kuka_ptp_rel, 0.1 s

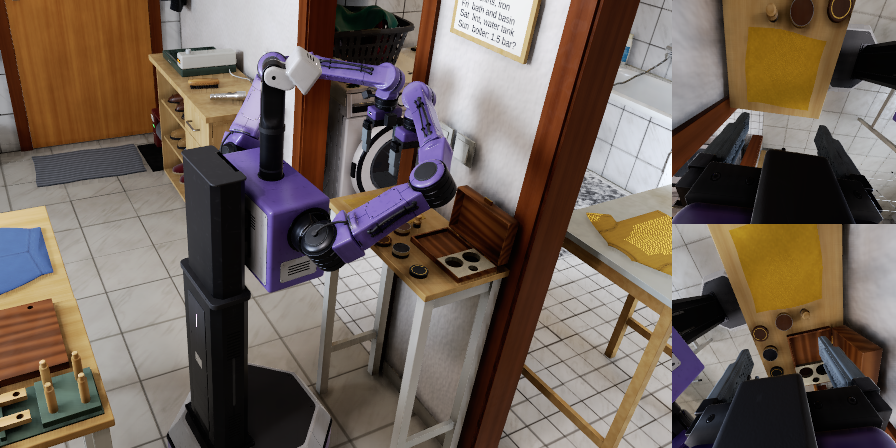R joints 128 25 84 86 -11 -128 25, 460 -67 211, 0 0 -100, 99 -12 0, 94. L joints 149 19 52 84 -1 -108 -17, 480 95 209, 0 0 -100, -99 12 0, 94. Torso joints 612. Base. Camera -653 -1276 1011, 50 69 -53, 83 -55 8

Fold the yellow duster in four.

R: PTP_REL {A1 -2.24, A2 -0.92, A3 0.17, A4 0.06, A5 -3.12, A6 2.19, A7 -1.26}
L: PTP_REL {A1 -1.15, A2 0.48, A3 -0.74, A4 1.57, A5 -2.54, A6 2.99, A7 -0.59}
